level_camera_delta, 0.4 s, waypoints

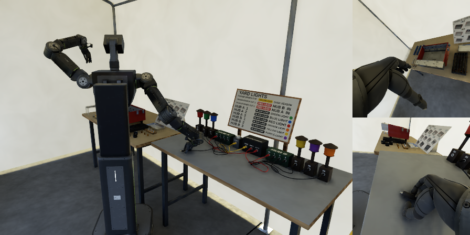R 59 750 1640, -48 88 -3, -6 0 100, 15, tips 14 20 91, 14 58 92, 6 37 62, -9 34 55, -18 33 50. L -739 109 2045, 0 100 0, 4 0 -100, 81, tips 13 10 103, 18 -89 104, 3 -90 105, -11 -90 102, -24 -88 86. Base. Camera 1570, 0 28 96, 100 0 0

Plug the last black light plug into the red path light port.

R500500500500500500491t500505500i500492500m500500500r500500499l500500500 L500500500500500500500 B500500500
